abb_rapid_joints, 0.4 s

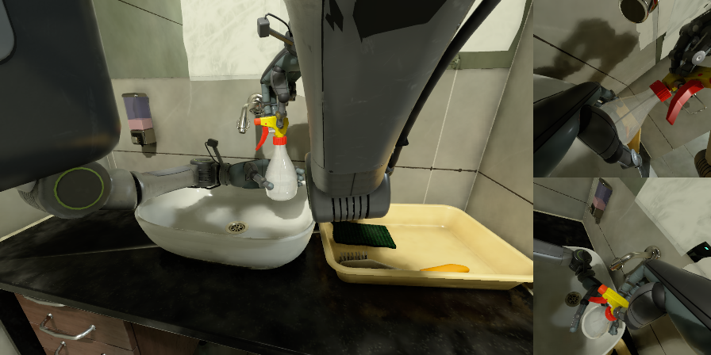R joints 40 8 113 30 -114 -9, 640 -136 332, 0 0 -100, 77 64 0, 10, tips 16 39 148, 25 68 149, 4 65 148, -12 51 67, -26 50 60. L joints 36 -9 48 86 -69 -10, 628 -162 185, -53 -85 -6, -85 53 0, 101, tips 18 4 148, 25 -115 150, 5 -115 149, -15 -116 145, -33 -117 126. Torso joints 870. Camera 56 -260 415, 90 23 -36, 24 -97 -2
T_ROB_R: MoveAbsJ [40.1,7.6,113.0,30.4,-113.6,-9.0], vmax, fine, tool0;
T_ROB_R: g_MoveTo 10.2;
T_ROB_R: Set_thumb [16.1,38.5,147.7];
T_ROB_R: Set_index [24.9,67.6,149.1];
T_ROB_R: Set_middle [3.7,65.4,147.9];
T_ROB_R: Set_ring [-11.9,51.2,66.5];
T_ROB_R: Set_little [-26.2,49.5,60.1];
T_ROB_L: MoveAbsJ [36.3,-8.8,47.5,86.1,-69.1,-9.8], vmax, fine, tool0;
T_ROB_L: g_MoveTo 101.0;
T_ROB_L: Set_thumb [18.3,3.6,148.0];
T_ROB_L: Set_index [24.9,-115.0,149.6];
T_ROB_L: Set_middle [4.9,-115.4,149.0];
T_ROB_L: Set_ring [-14.8,-115.7,144.6];
T_ROB_L: Set_little [-33.4,-117.1,125.5];
Set_torso [869.8];

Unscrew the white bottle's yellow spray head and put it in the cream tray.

T_ROB_R: MoveAbsJ [40.2,7.6,113.1,30.4,-113.7,-9.0], vmax, fine, tool0;
T_ROB_R: g_MoveTo 0.0;
T_ROB_R: Set_thumb [18.4,80.5,127.7];
T_ROB_R: Set_index [24.1,46.8,140.1];
T_ROB_R: Set_middle [6.1,46.6,137.3];
T_ROB_R: Set_ring [-12.0,51.4,66.4];
T_ROB_R: Set_little [-25.7,49.6,60.0];
T_ROB_L: MoveAbsJ [36.2,-9.0,47.8,85.9,-69.1,-9.7], vmax, fine, tool0;
T_ROB_L: g_MoveTo 87.4;
T_ROB_L: Set_thumb [18.3,-4.6,148.0];
T_ROB_L: Set_index [24.8,-109.6,149.6];
T_ROB_L: Set_middle [4.9,-107.3,149.0];
T_ROB_L: Set_ring [-14.8,-107.4,144.6];
T_ROB_L: Set_little [-33.3,-111.4,128.4];
